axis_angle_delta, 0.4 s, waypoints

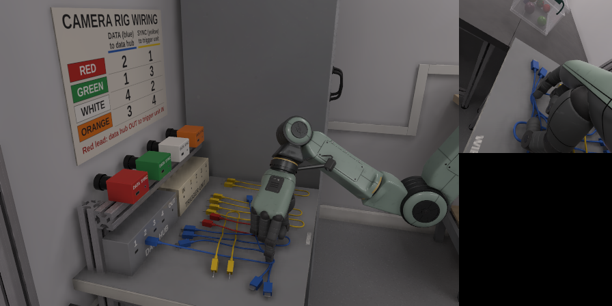R 504 324 20, 1 0 -100, -8 100 0, 25, tips 23 35 128, 25 105 149, 8 52 89, -13 48 80. Camera 196 963 512, 53 -77 -36, -83 -56 0

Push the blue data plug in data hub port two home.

position: -0.6 -0.3 0.0; rotation: -0.34 0.34 0.88 0.6; gripper: 2.4; thumb: 0.1 0.0 0.0; index: 0.2 -0.3 0.0; middle: 0.0 0.0 0.0; ring: 0.0 0.0 -0.1
